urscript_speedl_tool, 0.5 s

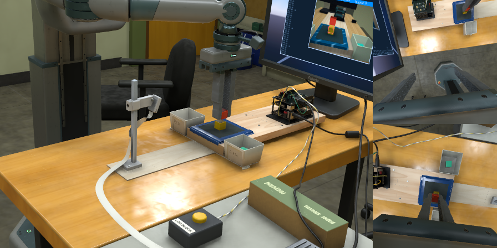R 110 467 1222, 0 100 0, -78 0 -63, 20. L 109 276 1560, 0 100 0, -78 0 -63, 128. Camera 544, 2 38 92, 100 -5 0

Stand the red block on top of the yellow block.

speedl(in_tool([-0.004, 0.006, 0.007, 0.00, 0.00, 0.00]), a=5) # right
rq_move(254) # right
speedl(in_tool([0.000, 0.000, 0.000, 0.00, 0.00, 0.00]), a=5) # left
rq_move(0) # left
